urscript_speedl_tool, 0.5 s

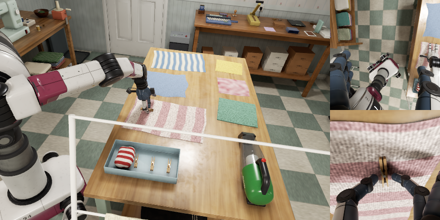R -42 792 1006, 22 98 4, 14 -7 99, 25, tips 0 -22 145, 23 102 130, 0 21 146, -23 102 130. L -353 214 1107, -20 96 19, 96 23 -15, 126, tips 0 76 145, 23 -74 147, 0 -74 147, -23 -74 147. Camera 813, 4 62 78, 100 -7 0

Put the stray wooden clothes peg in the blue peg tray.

speedl(in_tool([0.000, 0.000, -0.001, 0.00, 0.00, 0.00]), a=5) # right
rq_move(240) # right
set_thumb([0.000, 0.014, 0.000]) # right
set_index([0.000, 0.000, 0.000]) # right
set_middle([0.000, -0.015, 0.000]) # right
set_ring([0.000, 0.000, 0.000]) # right
speedl(in_tool([0.000, 0.000, 0.000, 0.00, 0.00, 0.00]), a=5) # left
rq_move(0) # left
set_thumb([0.000, 0.000, 0.000]) # left
set_index([0.000, 0.000, 0.000]) # left
set_middle([0.000, 0.000, 0.000]) # left
set_ring([0.000, 0.000, 0.000]) # left
